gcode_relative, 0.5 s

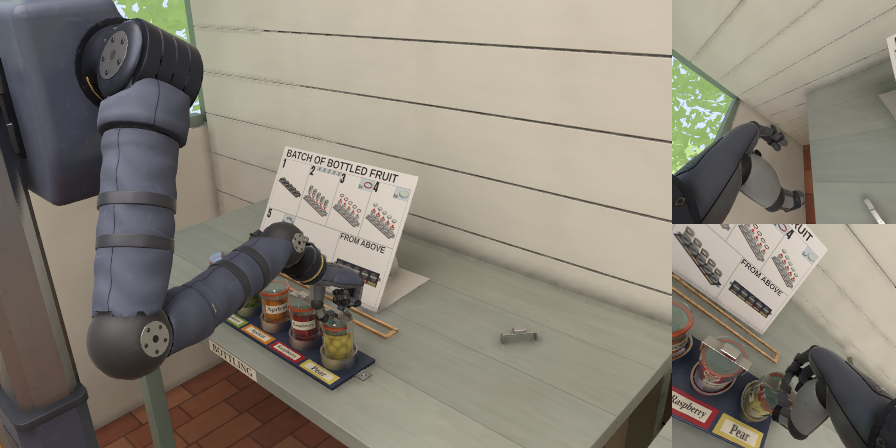R 340 -249 101, 5 -3 -100, 100 -2 5, 4, tips 17 32 106, 18 58 109, 6 45 63, -10 42 56, -22 41 51. L 368 470 320, 0 0 -100, -91 -42 0, 69, tips 16 -5 125, 23 -88 125, 7 -89 126, -10 -40 66, -21 -39 60. Base. Camera -304 -963 700, 62 68 -40, 72 -69 -6

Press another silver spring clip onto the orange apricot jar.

T1 G91 G1 X0.0 Y0.0 Z0.0 A0.0 B0.0 C0.0 S13.0
T1 M100 (thumb) -0.1 -4.1 0.2
T1 M100 (index) -1.2 8.5 -0.8
T1 M100 (middle) 0.0 -1.3 7.6
T1 M100 (ring) 0.2 -2.2 6.2
T1 M100 (little) 0.5 -2.2 5.3
T2 G91 G1 X0.0 Y0.0 Z0.0 A0.0 B0.0 C0.0 S68.9
